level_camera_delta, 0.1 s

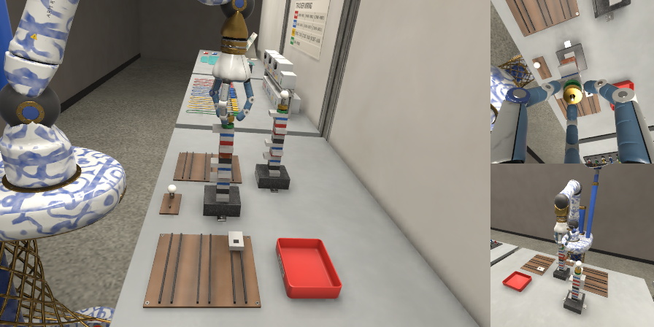R -18 243 774, 0 100 0, 74 0 -68, 41, tips 0 -28 147, 25 14 147, -25 14 147. Base. Camera 513, 4 43 90, 99 -10 0

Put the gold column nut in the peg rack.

R499500499500505500500t500500500i499499500m500500499 B500500500
